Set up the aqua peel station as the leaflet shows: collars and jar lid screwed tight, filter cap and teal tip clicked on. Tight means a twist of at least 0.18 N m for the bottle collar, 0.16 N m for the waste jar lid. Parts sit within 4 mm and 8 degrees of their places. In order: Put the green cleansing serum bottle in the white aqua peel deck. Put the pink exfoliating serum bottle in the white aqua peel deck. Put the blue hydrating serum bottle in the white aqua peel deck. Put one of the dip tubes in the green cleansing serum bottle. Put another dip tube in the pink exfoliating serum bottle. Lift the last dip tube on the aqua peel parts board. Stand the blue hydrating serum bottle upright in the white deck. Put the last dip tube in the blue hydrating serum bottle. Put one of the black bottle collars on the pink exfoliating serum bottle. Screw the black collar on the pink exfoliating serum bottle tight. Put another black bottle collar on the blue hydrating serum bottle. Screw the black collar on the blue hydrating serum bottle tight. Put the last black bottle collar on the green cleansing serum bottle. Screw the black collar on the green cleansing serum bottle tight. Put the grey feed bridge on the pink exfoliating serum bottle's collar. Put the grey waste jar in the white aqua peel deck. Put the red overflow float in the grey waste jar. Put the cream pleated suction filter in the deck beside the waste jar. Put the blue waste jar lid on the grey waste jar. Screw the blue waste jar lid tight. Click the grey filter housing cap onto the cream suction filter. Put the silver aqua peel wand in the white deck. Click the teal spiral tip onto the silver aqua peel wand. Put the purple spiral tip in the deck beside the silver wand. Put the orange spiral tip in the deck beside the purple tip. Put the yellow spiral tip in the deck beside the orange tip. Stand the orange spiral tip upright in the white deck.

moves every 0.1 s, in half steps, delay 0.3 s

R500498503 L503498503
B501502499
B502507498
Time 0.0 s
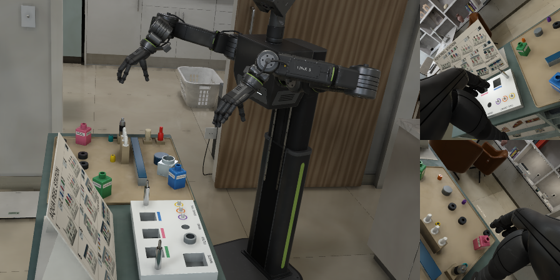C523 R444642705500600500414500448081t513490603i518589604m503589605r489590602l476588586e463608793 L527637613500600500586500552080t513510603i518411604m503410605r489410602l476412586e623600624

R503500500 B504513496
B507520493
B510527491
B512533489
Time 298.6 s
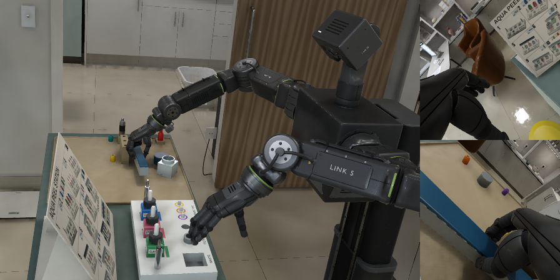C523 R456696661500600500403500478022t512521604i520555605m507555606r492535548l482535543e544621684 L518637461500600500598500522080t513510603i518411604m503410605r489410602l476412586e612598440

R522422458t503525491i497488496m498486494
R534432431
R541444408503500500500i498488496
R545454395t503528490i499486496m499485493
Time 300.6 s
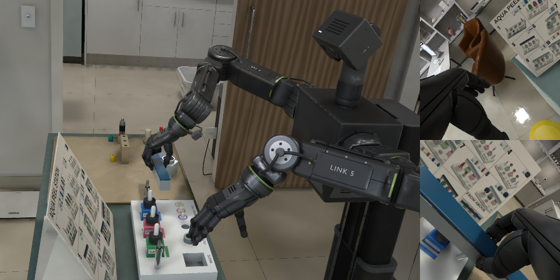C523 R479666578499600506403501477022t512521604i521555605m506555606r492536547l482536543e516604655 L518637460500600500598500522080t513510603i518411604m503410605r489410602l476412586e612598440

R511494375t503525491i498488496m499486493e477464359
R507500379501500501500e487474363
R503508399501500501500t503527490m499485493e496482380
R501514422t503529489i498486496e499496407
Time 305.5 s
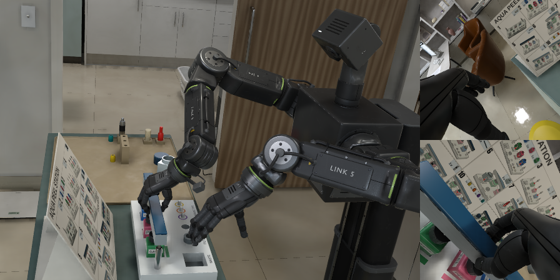C523 R481676541496597522402500480022t513520604i521555605m507555606r492536547l482536543e508597604 L518637460500600500598500522080t513510603i518411604m503410605r489410602l476412586e612598440

R500508503t502525491i498489496m498486493
R500506503t503525492
R500506503t503530489i498488496m500485492
R502506504t504533486i497486495m500483491
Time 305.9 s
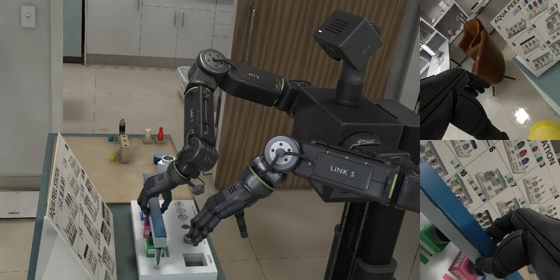C523 R481677540496597523402501480022t512520604i521555605m505555605r492536547l482536543e508598603 L518637460500600500598500522080t513510603i518411604m503410605r489410602l476412586e612598440

R503504503503500500500t504534485i497485495m499482491
R503502503t504535485
Ri498484495
hold
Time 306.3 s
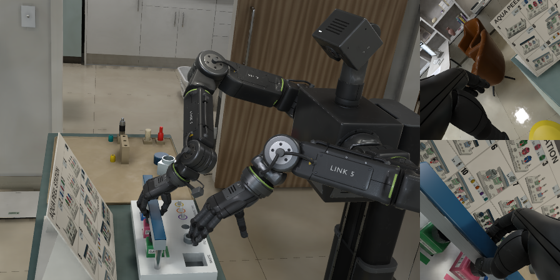C523 R481679541496597523402501480022t512520604i519555605m505555605r492536547l482536543e508599603 L518637460500600500598500522080t513510603i518411604m503410605r489410602l476412586e612598440

hold
Rt504526491i499488496m501486494
R502498504t501509498i500496499m501495498
Rt500499500i500501500m500501500
R502494504t500499500i500501500
R500480503t500499500i500502500m499502500
R500460503i500501500m499500500e506476505
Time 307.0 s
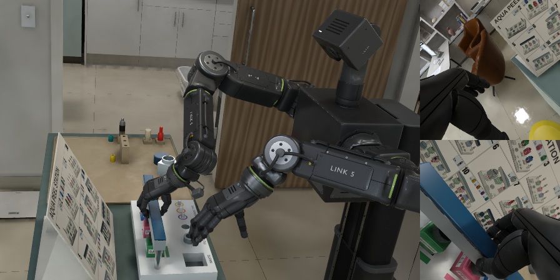C523 R481679541496597524402501480024t511519604i519555605m503555606r492536547l482536543e508599602 L518637460500600500598500522080t513510603i518411604m503410605r489410602l476412586e612597440

R502444507497498500500t500497500i500503500m499503500e509464514
R504440517497496500500t501492500i500509500m501509500r500500501l501498502
R504452547497488500500t501489500i500514500m502514500r500498505l500499502
R502470578496480499500t501486500i500517500m503517500r500499504l500499503
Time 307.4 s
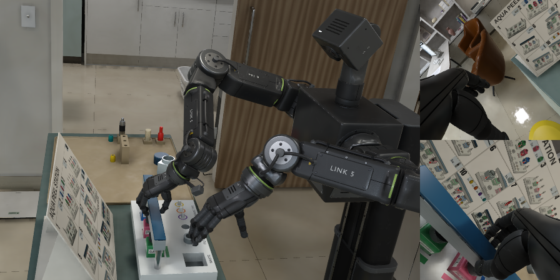C523 R481675541496597524402501480027t511517605i519557605m502557606r492536547l482536543e508595604 L518637460500600500598500522080t513510603i518411604m503410605r489410602l476412586e612598440

R504484612494474497500t500485500i501517500m502517500
R506492633493470496500t500488500i501513500m501513500r500500502e518488658
R504500641493468496500m501508499l501498503e532502670
R501506642493466496500r500500502e544536681
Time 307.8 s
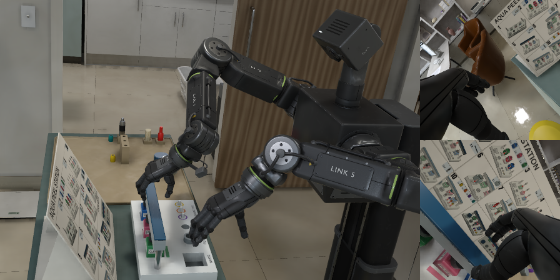C523 R481667549494597521404500472058t512504605i519575606m504574606r492534551l482534546e509590619 L518637460500600500598500522080t513510603i518411604m503410605r489410602l476412586e612598440

R501512639493468496500r500500502e556570684
R502514640494468495500l500500501e576586678
R505514643494468495500r500500501e598582663
R507514644494466495500r500500501e616578643
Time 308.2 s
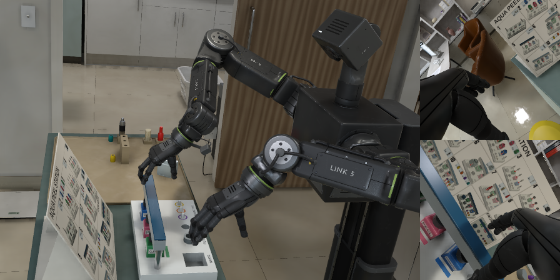C523 R481667573492599515411500453078t512494605i520585606m505585605r492534554l482532549e516595651 L518637460500600500598500522080t513510603i518411604m503410605r489410602l476412586e612598440

R508516643493466496500l500501501e623574618
R506518641496468496500
R505522640496468496500
R506524638496466496500
